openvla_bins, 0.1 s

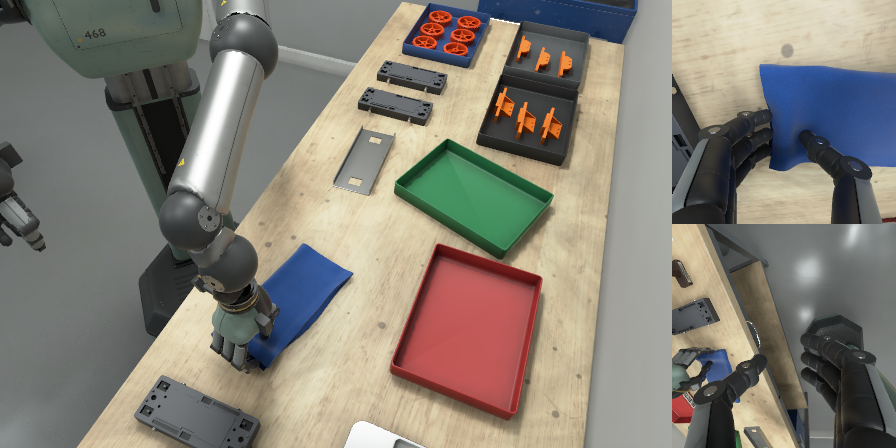R -467 15 735, 14 70 70, -80 -34 50, 38, tips 0 -29 145, 23 27 146, 0 27 147, -23 27 147. L -138 200 816, 1 64 77, 61 -61 50, 29, tips 0 26 145, 23 -22 147, 0 -21 147, -23 -22 147. Camera 775, 0 -64 -77

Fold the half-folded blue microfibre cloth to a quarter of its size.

128 128 128 128 128 128 78 128 128 128 128 128 128 128 128 128 128 128 128 128 128 128 128 128 128 37 128 127 128 128 129 128 128 129 128 128 129 128
